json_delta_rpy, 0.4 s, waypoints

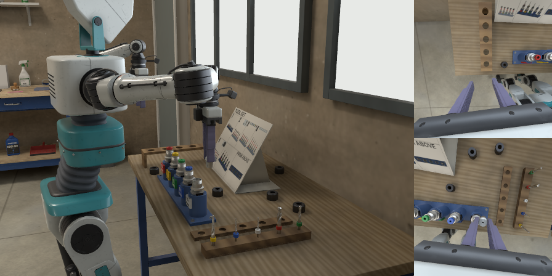R 358 -266 215, 0 -1 -100, -18 -98 1, 25. L 350 409 294, 0 0 -100, -2 -100 0, 54. Base. Camera -201 -1365 580, 44 87 -24, 89 -45 -1

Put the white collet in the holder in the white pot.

{"right": {"position": {"x": -28.6, "y": 29.9, "z": -20.7}, "rotation": {"roll": 0.4, "pitch": 0.4, "yaw": 0.0}, "grip": 0.00}, "left": {"position": {"x": -0.2, "y": 0.2, "z": -0.5}}}
